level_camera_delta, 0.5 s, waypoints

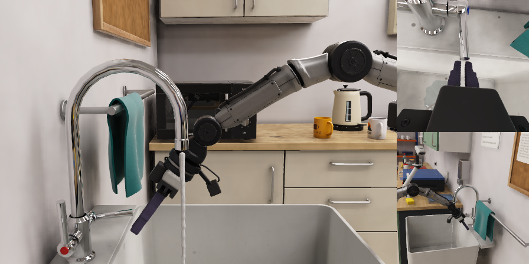R -124 316 734, -59 81 -3, 0 3 100, 7. Camera 656, 0 17 99, 100 1 0

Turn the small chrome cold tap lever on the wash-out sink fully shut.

R489475500500500503502
